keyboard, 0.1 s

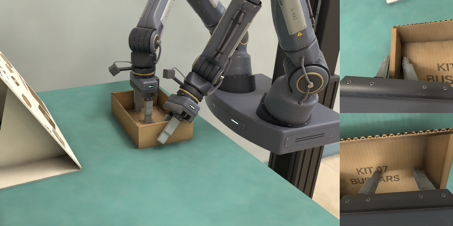R -65 486 1052, -1 100 0, -40 0 91, 75. L -10 475 886, -55 71 -43, -37 26 89, 28. Base. Camera 1380, 1 42 91, 100 -4 0

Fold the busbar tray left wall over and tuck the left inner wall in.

L> r6 z14
